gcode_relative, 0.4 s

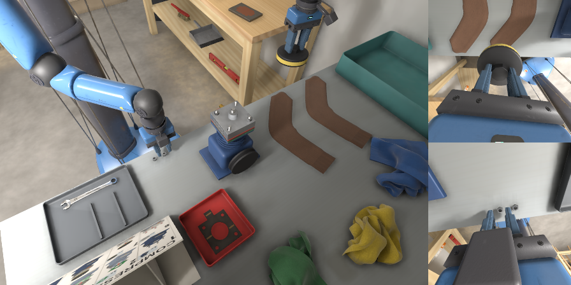R 450 -152 894, 0 0 -100, -46 -89 0, 26. L 688 298 1107, 0 0 -100, -60 -80 0, 36. Base. Camera 830 -452 1589, -29 49 -82, 86 51 0

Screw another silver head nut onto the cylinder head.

T1 G91 G1 X-0.4 Y-0.4 Z-4.5 A0.0 B-0.1 C0.4 S26.1
T2 G91 G1 X0.0 Y0.0 Z0.0 A0.0 B0.0 C0.0 S0.0
